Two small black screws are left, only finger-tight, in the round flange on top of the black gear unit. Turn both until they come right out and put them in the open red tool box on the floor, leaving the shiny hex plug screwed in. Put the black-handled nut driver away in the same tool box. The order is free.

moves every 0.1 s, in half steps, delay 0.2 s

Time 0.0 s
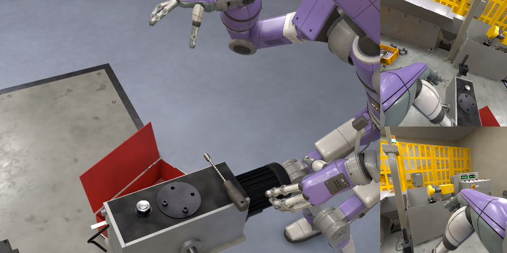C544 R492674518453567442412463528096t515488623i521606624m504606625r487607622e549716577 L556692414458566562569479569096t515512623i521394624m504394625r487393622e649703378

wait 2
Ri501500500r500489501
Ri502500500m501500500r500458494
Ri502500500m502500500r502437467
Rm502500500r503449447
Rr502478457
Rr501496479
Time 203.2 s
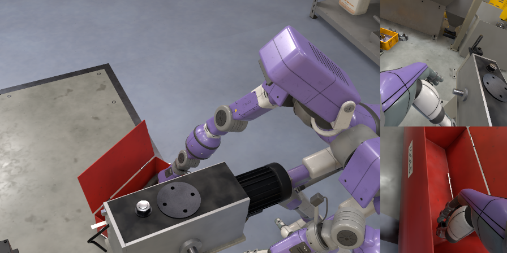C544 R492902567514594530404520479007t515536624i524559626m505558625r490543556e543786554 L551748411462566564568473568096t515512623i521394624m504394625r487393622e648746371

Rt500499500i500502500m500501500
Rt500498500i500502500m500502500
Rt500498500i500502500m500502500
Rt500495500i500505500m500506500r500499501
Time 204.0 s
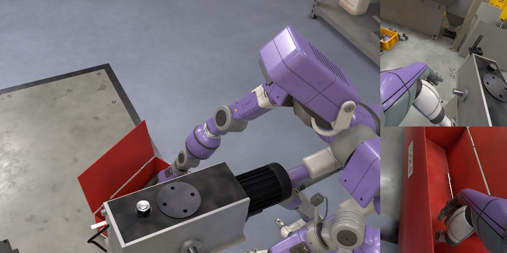C544 R492902567514594530404520479024t515527624i524567626m505567625r490541560e543786554 L551748411462566564568473568096t515512623i521394624m504394625r487393622e648746371

hold
Rr500500502
hold
hold
R498480501t500494500i500505500m500506500
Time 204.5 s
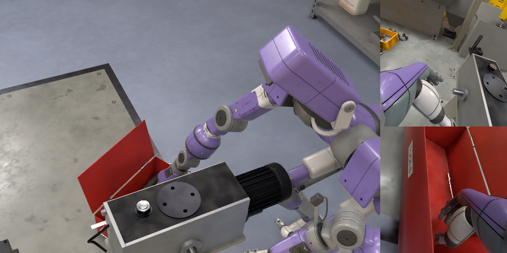C544 R492902567514594530404520479027t515526624i524568626m506568625r490540566e543786554 L551748411462566564568473568096t515512623i521394624m504394625r487393622e648746371

R498460501t500491500i500509500m500509500
R498442506e473432584
R499426502e474420580
R498406506e480406584
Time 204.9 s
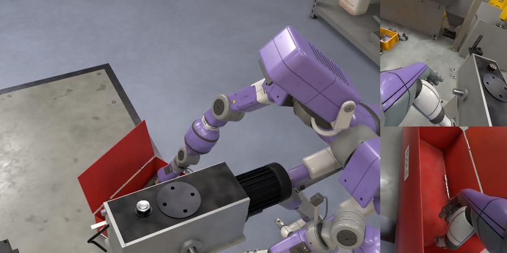C544 R491895567513594530404520479042t515519624i524576626m506575625r490540566e540777566 L551748411462566564568473568096t515512623i521394624m504394625r487393622e648746371

R498398506e485404573
R493394508498500501500e492406564
R490396512494496507500
R485394514488492511500
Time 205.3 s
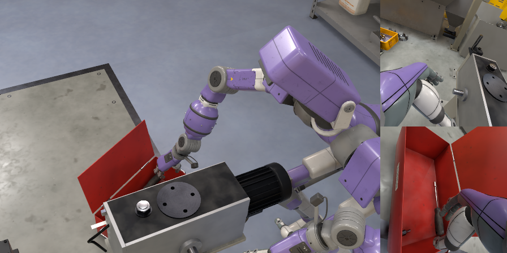C544 R490874568512595530404519479044t515517624i524577626m506577625r490540566e537758581 L551748411462566564568473568096t515512623i521394624m504394625r487393622e648746371

R482394518483490514500
R480398517483490516500
R478402519482490518500
R479414515483490516500
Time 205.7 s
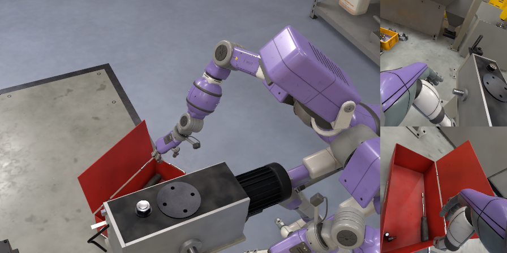C544 R487852571501598521404507472044t515517624i524577626m506577625r490540566e542741593 L551748411462566564568473568096t515512623i521394624m504394625r487393622e648746371

R481424515485492514500
R483434514488494513500
R486448511491494510500
R490460507491496508500
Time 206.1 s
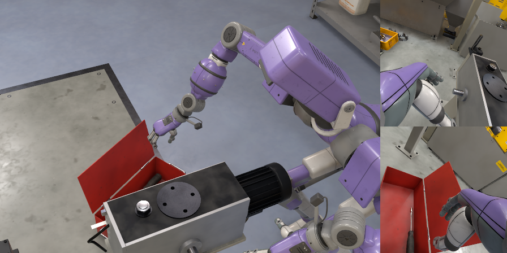C544 R482836574489599511406493466044t515517624i524577626m506577625r490540566e547729598 L551748411462566564568473568096t515512623i521394624m504394625r487393622e648746371

R494476505
hold
hold
R500500500
